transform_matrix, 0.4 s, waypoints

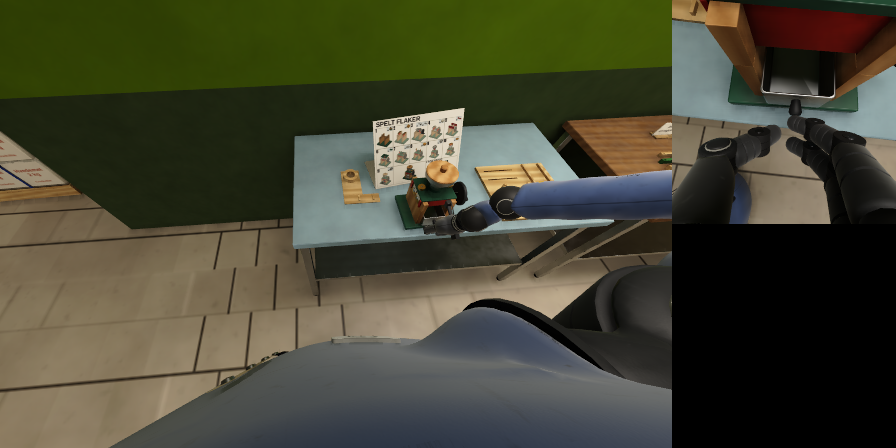R 549 -510 49, 41 -3 -91, -7 -100 0, 6, tips 0 -15 176, 15 13 178, -15 14 178. Base. Camera 123 -24 892, 53 -11 -84, -20 -98 -1
matrix: 0.909 -0.068 0.411 0.549 -0.061 -0.998 -0.030 -0.510 0.412 0.002 -0.911 0.049; gripper: 0.006; thumb: 0.000 -0.015 0.176; index: 0.015 0.013 0.178; middle: -0.015 0.014 0.178
base: 0.000 0.000 0.000

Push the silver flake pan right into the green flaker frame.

matrix: 0.909 -0.067 0.411 0.558 -0.060 -0.998 -0.030 -0.511 0.412 0.002 -0.911 0.049; thumb: 0.000 -0.016 0.177; index: 0.015 0.014 0.178; middle: -0.015 0.014 0.179
base: -0.001 0.001 0.000
